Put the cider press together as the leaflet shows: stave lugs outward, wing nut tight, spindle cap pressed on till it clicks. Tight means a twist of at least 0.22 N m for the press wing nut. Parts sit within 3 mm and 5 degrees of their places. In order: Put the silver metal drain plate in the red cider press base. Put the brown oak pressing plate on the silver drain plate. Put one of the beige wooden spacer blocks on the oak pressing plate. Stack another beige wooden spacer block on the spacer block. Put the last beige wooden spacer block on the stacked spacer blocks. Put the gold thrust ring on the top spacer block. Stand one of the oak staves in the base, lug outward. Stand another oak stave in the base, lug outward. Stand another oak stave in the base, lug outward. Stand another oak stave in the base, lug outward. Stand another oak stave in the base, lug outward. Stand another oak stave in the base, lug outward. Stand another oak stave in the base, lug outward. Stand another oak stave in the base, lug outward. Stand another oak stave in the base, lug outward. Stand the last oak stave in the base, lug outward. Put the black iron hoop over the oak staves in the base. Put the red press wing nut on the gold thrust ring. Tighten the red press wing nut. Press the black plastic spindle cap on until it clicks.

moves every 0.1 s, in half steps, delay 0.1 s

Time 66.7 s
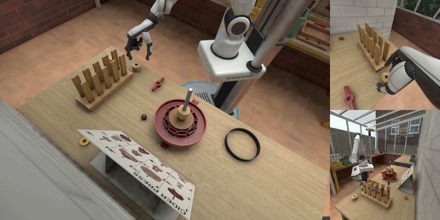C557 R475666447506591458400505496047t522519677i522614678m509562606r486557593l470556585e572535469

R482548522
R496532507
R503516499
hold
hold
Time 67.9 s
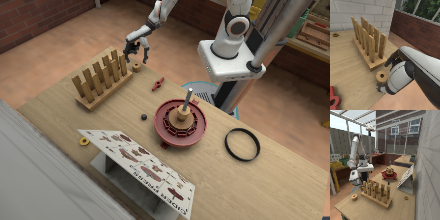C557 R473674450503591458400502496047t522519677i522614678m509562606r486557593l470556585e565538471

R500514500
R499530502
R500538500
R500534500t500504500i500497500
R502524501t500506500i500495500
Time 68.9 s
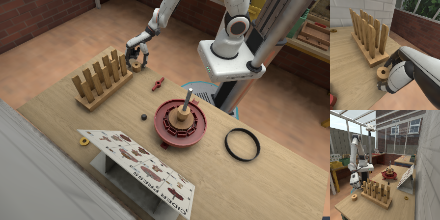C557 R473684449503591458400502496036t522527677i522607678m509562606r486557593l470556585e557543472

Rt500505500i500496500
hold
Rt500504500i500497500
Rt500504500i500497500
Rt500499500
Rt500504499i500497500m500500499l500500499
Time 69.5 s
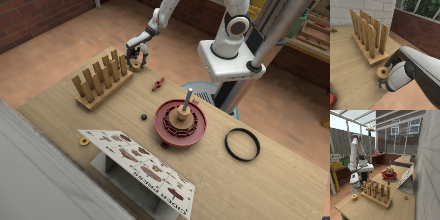C557 R473684449503591458400502496027t521533677i522602678m509562606r486557593l470556585e557543472

Rt501510498i501491499m500500496r500501496l500500496
Rt501515497i501487498m500499495r500500496l501500496
R502494501i501487497m500500495r500500496l501501496
R503472499t501515497i501486497m500500495r500500496l501501496
R506446494m500500496r500501496
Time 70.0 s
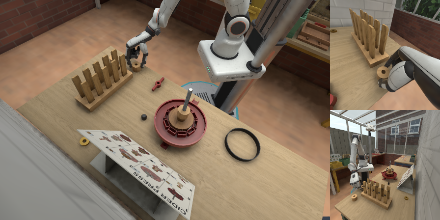C557 R473682449503591458400502496025t521534676i522600678m509561598r486557588l470557579e559542471

R519426476m500500496r500501496l501501497
R533416459498498499500m500500496r500501496l500501497
R543414446m500500496r500501496l500501497
R544420440498496496500m500501496r500501496l500501497
R546424432
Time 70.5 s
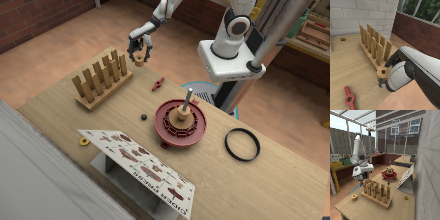C557 R480662440503591458400501496025t521534676i521600678m509561592r486558582l470558574e577534467

R546428432498496496500m500502498r499502498l500501498
R547432430498496496500
R547432428
R547434428498498496500
R545438431
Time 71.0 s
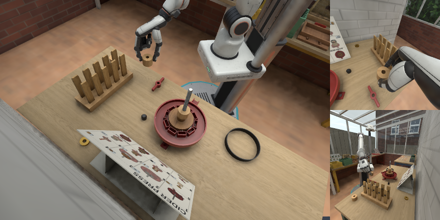C557 R492644421505590457400503494026t521534676i521600678m509564590r486560580l469559572e602530466

R544440433
R544440433
R543440430
R544442428
R546442425
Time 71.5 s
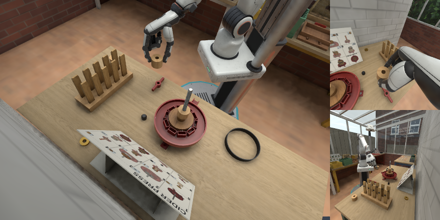C557 R504628403506590457400504494026t521534676i521600678m509564590r486560580l469559572e617532472

R547440423
R547442419500498500500
R550442413
R551444416
R552444415500500500500
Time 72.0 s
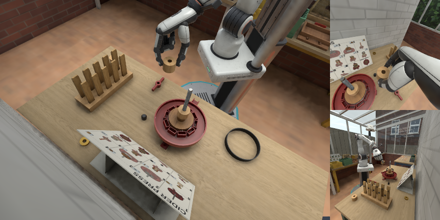C557 R517613382505590457400503495026t521534676i521600678m509564590r486560580l469559572e619533481

R552448415
R552454415500500500500
R552464415
R550486418500500500500
R540506435
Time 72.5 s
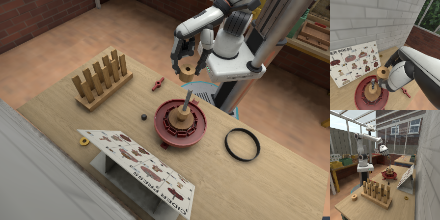C557 R530601359502591458400501497026t521534676i521600678m509564590r486560580l469559572e609532480

R522522466
R507526492
hold
hold
R499498502
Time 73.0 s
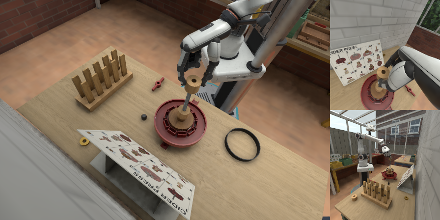C557 R534605352503591458400501496026t521534676i521600678m509564590r486560580l469559572e605531474

hold
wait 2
R500498504
R499498506
hold
hold
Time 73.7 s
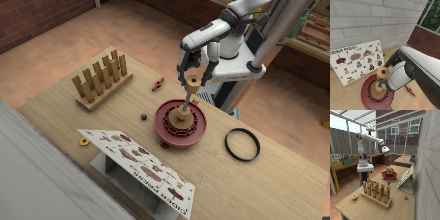C557 R534605352503591458400501496026t521534676i521600678m509564590r486560580l469559572e605531474

hold
R499500502
R500504504
R500506504
R500508504499500502500
R498508503
R498508503
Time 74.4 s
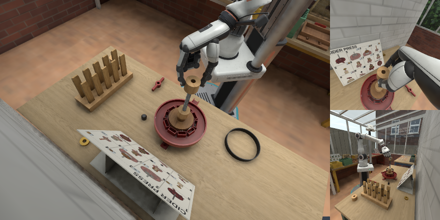C557 R534607352503591458400501496026t521534676i521600678m509564590r486560580l469559572e606531474

R499508502
R501510503
R501510503
R499508502
R501506503
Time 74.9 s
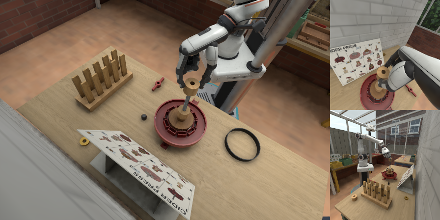C557 R534609352502591458400501496026t521534676i521600678m509564590r486560580l469559572e605531474

hold
hold
hold
R498524503
R498550503
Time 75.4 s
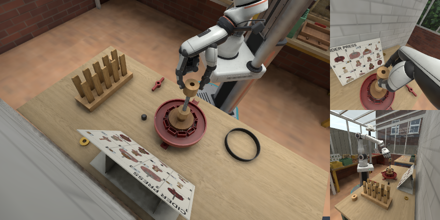C557 R534610352502591458400501496026t521534676i521600678m509564590r486560580l469559572e605531474

R498564503
R498568503
R499572502
R501570503
R501560503
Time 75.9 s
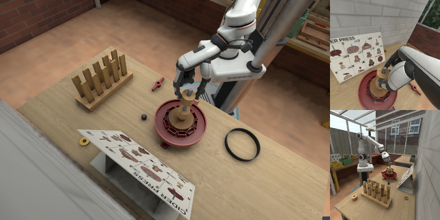C557 R534627352502591458400501496026t521534676i521600678m509564590r486560580l469559572e603530467

R499546502
R500532504
R500526504t501511498i502490498m500500499r500501500
R501518503t500504499i500496499m500500499
R499510502t500499500i500501500m500500501r500499500
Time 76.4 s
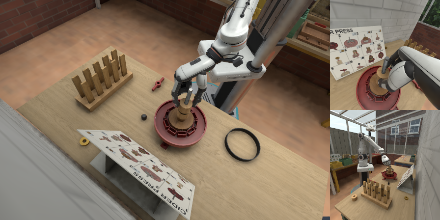C557 R534640352502591458400501496026t521534676i522600678m509564589r486560580l469559572e600530461

Rt500499500i500501500m500500501r500499500
R501500503t500498500i500502500
Rt500498500i500502500
Rt500494500i500505500m500499502r500500502l500499502
Rt500491500i500508500m500499508r500497504
Rm500498510r500498508l501497507
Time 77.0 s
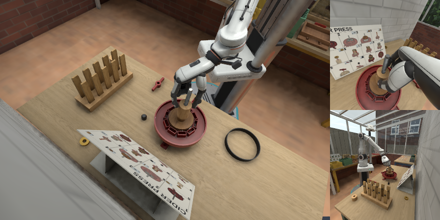C557 R534641352502591458400501496035t521528677i521606678m509563592r486559581l469559573e599530460

Rm500499510r500499506l501498505
R500494504m500500507r500500504l502497505
R499472509t500499500r500500503l501498504
R498446520r500500503
R493426540m499500501r500500503l500500502
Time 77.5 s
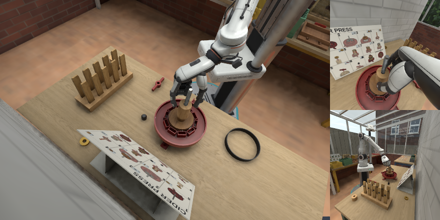C557 R534638353502591458400501496043t521522676i521611678m509562604r486557590l470554581e601530465

R485422558t500498500i500502500r500500503l500501502
R464438567t500497500i500503500m500500501
R441460570i500503500l500501502
R427478573r500500501
R424486576502502501500
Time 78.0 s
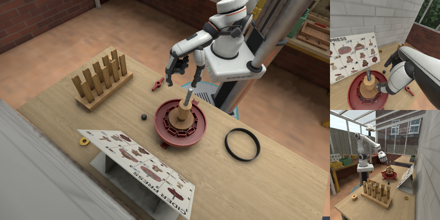C557 R524622369503590457400501496047t521519676i521614678m509562606r486557593l469555584e611532478

R424492579
R427498578
R424502579
R424504579501504503500
R426506580
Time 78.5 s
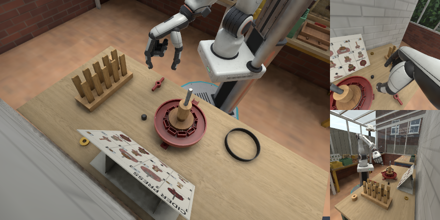C557 R506621387503591458400501496047t521519676i521614678m509562606r486557594l469556585e614532475

R428508581
R427512578502502504500
R427516578
R427518578502502504500
R426520580
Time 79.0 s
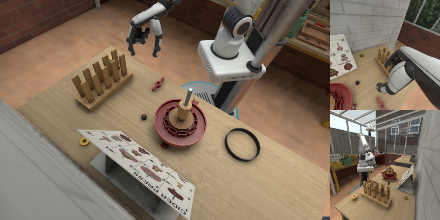C557 R486624408501591458400500497047t521519676i521614678m509562606r486557594l469556585e608531468

R428522576501502503500
R428526576500502504500
R431528575
R436532574502502504500
R436540574
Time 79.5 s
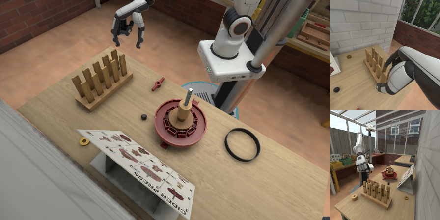C557 R466630428499590457400498498047t521519676i521614678m509562606r486557594l469556585e591531465

R439544569
R443552566
R448560562500500500500
R450570559501500498500
R454574555501500498500
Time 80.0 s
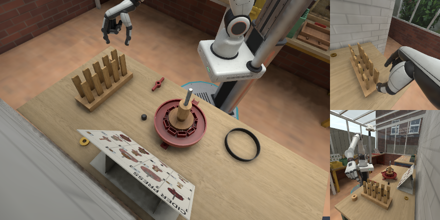C557 R450643447500591458400498497047t521519676i521614678m509562606r486557594l469556585e570536469

R459582550501500498500
R465584544501500498500
R473584535
R479576527502500501500
R490558513502500501500
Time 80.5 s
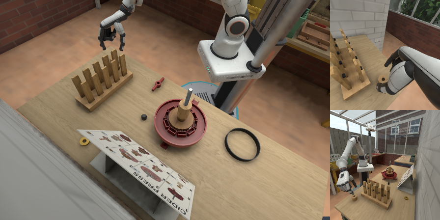C557 R439665461503591458400502496047t521519676i521614678m509562606r486557594l469556585e549548475

R498538503
R502518497
hold
hold
hold
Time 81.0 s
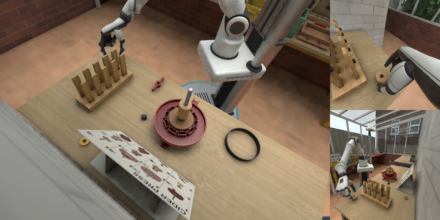C557 R437675462503591459400501496047t521519676i521614678m509562606r486557594l469556585e544553477

hold
hold
hold
R504498498
hold
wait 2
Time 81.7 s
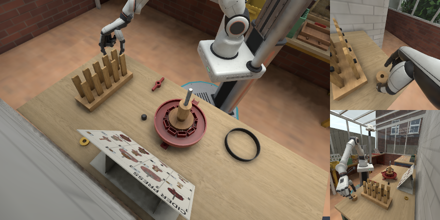C557 R437675462503591459400501496047t521519676i521614678m509562606r486557594l469556585e544553477

R501512498
R501528498
R503536499
R502530501t500504500i500497500
R502524501t500506500i500495500
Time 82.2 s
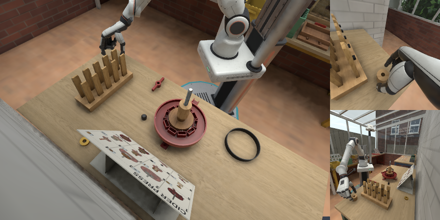C557 R437680462503591459400502496047t521519676i521614678m509562606r486557594l469556585e541555477

R502512501i500495500
R502504501t500504500i500495500
Rt500504500i500496500
Rt500504500i500496500
Rt500504500i500496500
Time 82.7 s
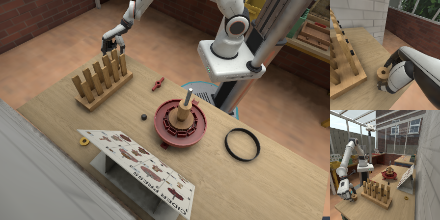C557 R437684462503591459400501496036t521526677i521607678m509562606r486557594l469556585e539557478

Rt500504500i500496500
Rt500504500i500496500
Rt500504500i500496500
Rt500504500i499496500
Rt500499500i499500500
Rt501505499i501495499m500500499r500500499l501500499
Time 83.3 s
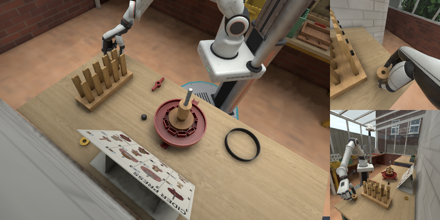C557 R437683462503591459400501496027t521532677i521601678m509562606r486557594l469556585e539557478

Rt501511498i502489498m500499495r500500496l501501496
Rt501515497i502486497
R503494499m500500495r500500496l501501496
R503474499t501515497i501486497m500500495r500500496l501501497
R508448498m500500496r500500496l501501497
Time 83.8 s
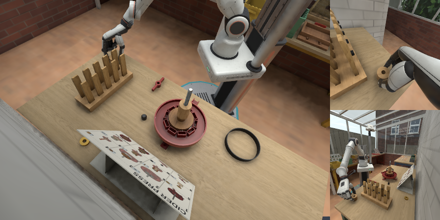C557 R438683462503591459400501496025t521534676i522599678m509561599r486557589l470557580e540557478

R528426491500502500500m500500496r500501496l500501497
R551416483m500500496r500501496l500500497
R564416477500502500500m500500496r499501496l500500497
R568422470500502500500m500501496r499501496l500501497
R572428463498502499500
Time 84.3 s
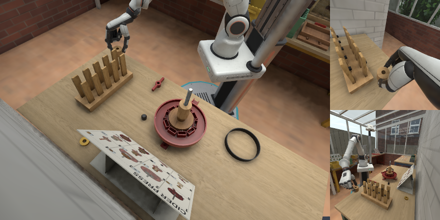C557 R448663458500591459400500499025t521534676i521599678m509561592r486558582l470558575e555544474

R574430460m500502498r500502498l500501498
R573434454499500497500
R570436448
R571436442m500501499r499502499
R568440438
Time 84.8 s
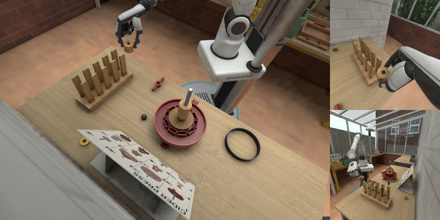C557 R467645446499591459400499501026t521534676i521599678m509564590r486560580l469559572e581533467

R564442433
R563444428
R562446425
R561450427
R560450424
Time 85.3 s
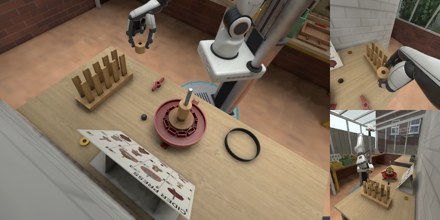C557 R485629425499591459400500501026t521534676i521599678m509564589r485561579l469559572e610531467

R560450421
R558454420
R556456419
R558454416
R557456418499496497500
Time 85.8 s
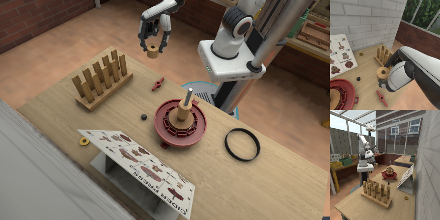C557 R499617406499591459400500501026t521534676i521599678m509564589r485561579l469559572e621533474

R556458415
R555460414498496496500
R556460412
R555464414499496497500
R556468412
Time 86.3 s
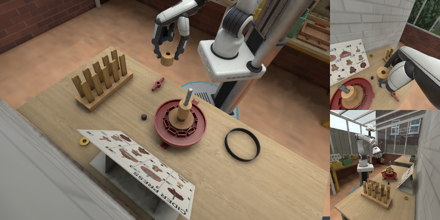C557 R514606383500591459400500499026t521534676i521599678m509564589r485561579l469559572e620534482

R556470412498496499500
R557474410
R555480414498496496500
R551498421
R545512431499496497500t500514497
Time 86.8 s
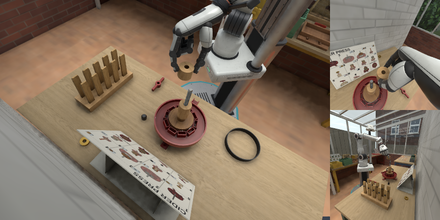C557 R530600358502591459400501498026t521534676i521599678m509564589r485561579l469559572e608531478

R527524458
R510526487
R501518503
hold
hold
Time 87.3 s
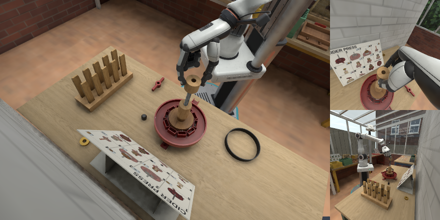C557 R534605352503591459400501497026t521534676i521599678m509564589r485561579l469559572e605531474

hold
hold
hold
R499498506
hold
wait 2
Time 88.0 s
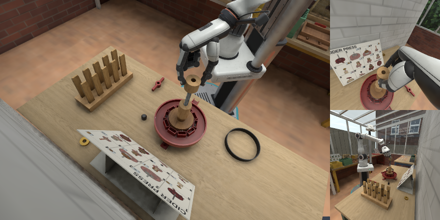C557 R534605352503591459400502496026t521534676i521599678m509564589r485561579l469559572e605531474

R499500502
R499504502497500501500
R500508500
R501508503
R501508503
R501508503
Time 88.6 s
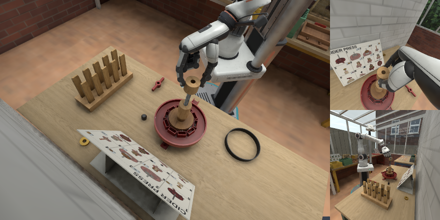C557 R534607352503591458400501496026t521534676i521599678m509564589r485561579l469559572e605531474

R499508502
R499508502
R499508502
R499508502
R499504502
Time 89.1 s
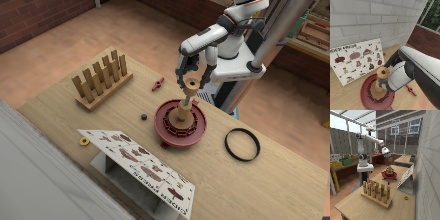C557 R534609352503591458400501496026t521534676i521599678m509564589r485561579l469559572e605531473

hold
hold
R501522503
R501546503
R501562503
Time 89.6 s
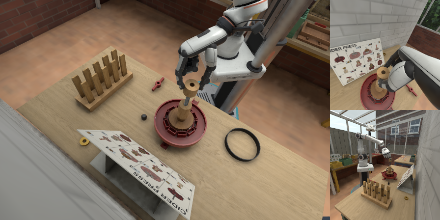C557 R534612352503591458400501496026t520534676i521599678m509564589r485561579l469559572e605531473

R501562503
R502554504
R501540503
R501528503
R501524503t501511498i501489498
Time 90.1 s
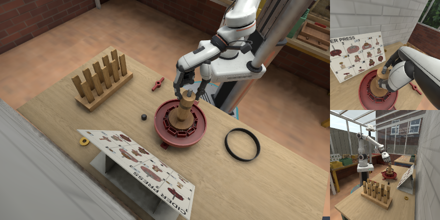C557 R534627352503591458400501496026t520534676i521599678m509564589r485561579l469559572e602530467

R501516503t500504499i500496499
R501510503t500499500i500501500
Rt500499500i500501500
Rt500498500i500502500
Rt500498500i500502500
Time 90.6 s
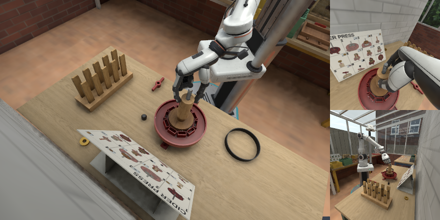C557 R534631352503591458400501496030t520532676i521602678m509564589r485561579l469559572e602530465

Rt500494500i500506500m500499503r500499502l500499502
Rt501491500i501508500m500499508r500500505
Ri500507500m500499508r500498505l501497507
Rm500500509r501495506l501499504
R498496503m500499508r500497506l502497505
R499478506m500499506r500500503l501498504
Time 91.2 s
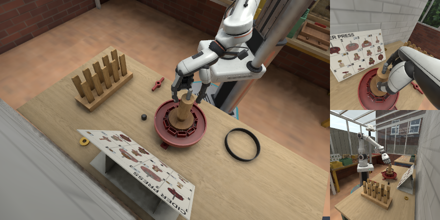C557 R534631352503591458400501496043t521523676i521611678m509563600r486557587l469557578e602530466

R499456513m500499503r500500503
R499442525m500500502r500500503l500500502
R499440534r500500503l501500502
R498452531r500500503l501501502
R500466523r500500502
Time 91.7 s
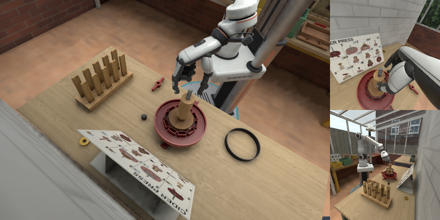C557 R534621357502591458400501496043t521522676i521611678m509562605r486557592l470555583e606531474

R499484513l500501501
hold
R499500502
hold
hold
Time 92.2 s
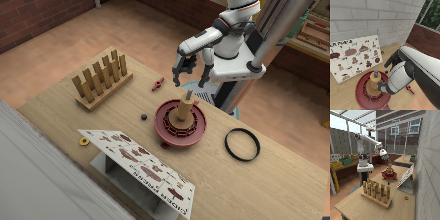C557 R534616360503591458400501496043t521522676i521611678m509562606r486557594l470556585e608531478

Rt500496501i500506501
Rt500484502i500518502
Rt501477502i500527501
Rt501475499i501524498
Rt500478496i501517496
Rt500487497
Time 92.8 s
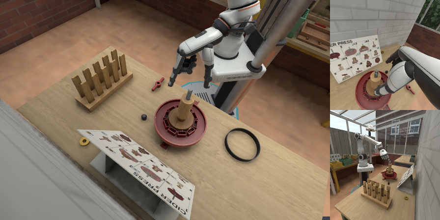C557 R534616360503591458400501496082t522498678i521640679m509562606r486557594l470556585e608531478

hold
Rt500498500
hold
hold
R501490503e500492500
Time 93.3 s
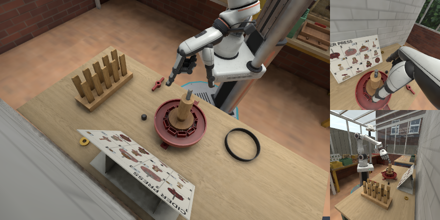C557 R534616360503591458400501496098t521484675i522645677m509562606r486557594l470556585e608531478

R501476503e500478500
R499464502e500464500
R499462502e499462497
R499472502e499470497
hold
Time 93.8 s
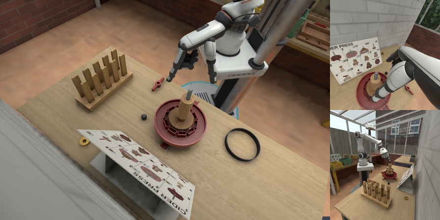C557 R534610360503591458400501496098t521484675i522645677m509562606r486557594l470556585e608525478

hold
R501498503
R501496503
hold
hold
